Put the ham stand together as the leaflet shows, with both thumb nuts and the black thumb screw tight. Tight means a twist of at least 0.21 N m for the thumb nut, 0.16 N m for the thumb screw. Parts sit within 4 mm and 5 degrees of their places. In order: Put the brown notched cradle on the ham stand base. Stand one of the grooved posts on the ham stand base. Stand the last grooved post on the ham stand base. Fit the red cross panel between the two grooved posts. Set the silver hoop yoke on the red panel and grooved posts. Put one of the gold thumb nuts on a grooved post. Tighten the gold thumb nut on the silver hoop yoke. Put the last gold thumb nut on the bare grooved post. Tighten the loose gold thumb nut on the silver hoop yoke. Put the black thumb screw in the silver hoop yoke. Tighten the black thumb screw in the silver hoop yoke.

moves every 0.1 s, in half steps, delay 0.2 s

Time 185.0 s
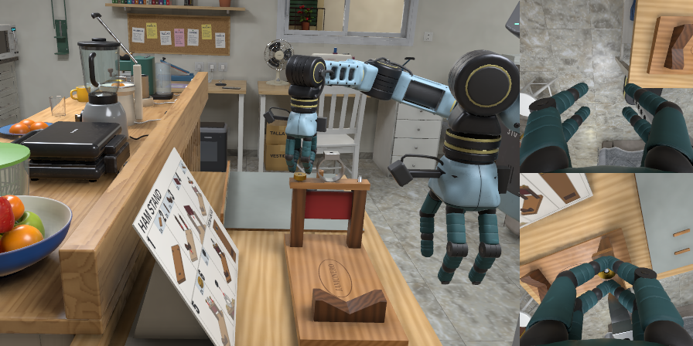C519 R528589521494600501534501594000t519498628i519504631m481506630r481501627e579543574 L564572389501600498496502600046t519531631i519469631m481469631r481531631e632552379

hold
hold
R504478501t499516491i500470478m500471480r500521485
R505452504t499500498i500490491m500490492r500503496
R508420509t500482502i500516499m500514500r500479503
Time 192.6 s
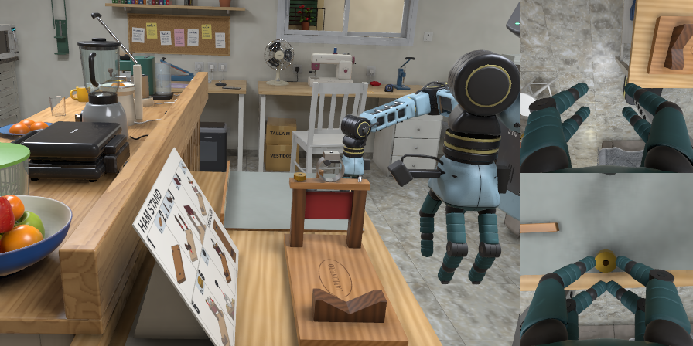C519 R573638605493600499503502600023t519479630i519519631m481507627r481493627e640564633 L564572389501600498496502600046t519531631i519469631m481469631r481531631e631552379

R504456501t500508498i500486495m500499500r500502500
Rt500509497i500484494m500497499r500503499
hold
Ri500485495
Rm500498500
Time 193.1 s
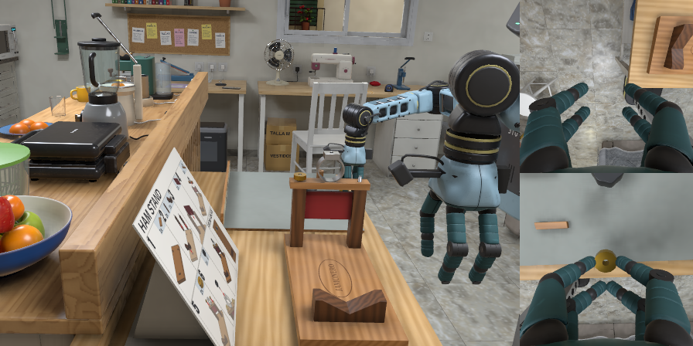C519 R574630605493600499503502600023t519479630i519519631m481507627r481493627e642563633 L564572389501600498496502600046t519531631i519469631m481469631r481531631e631552379

hold
R501494496500498500500t500508498i500486495m500499500r500501500
R500478471500492500500
R496456441500486500500
R493432407500476500500i500487496m500500499r500501500
R491412385500468500500t500507498r500500499e426468489
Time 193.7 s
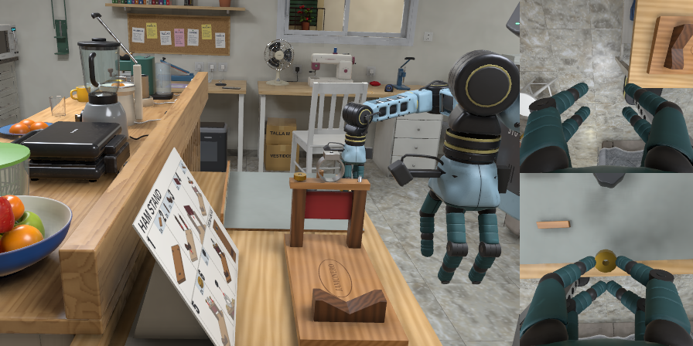C519 R574629604494600499502502600023t519479630i519519631m481507627r481493627e641563633 L564572389501600498496502600046t519531631i519469631m481469631r481531631e631552379

R492400369500460500500i500488496m500501500r500499500e410454481
R494394361502454501500e397440473
R494394361502450501500t500508498i500486495m500499500r500501500e393430461
R494392359502448501500i500485495m500498499r500502499
R492394359501448498500t500509498m500497499r500503499
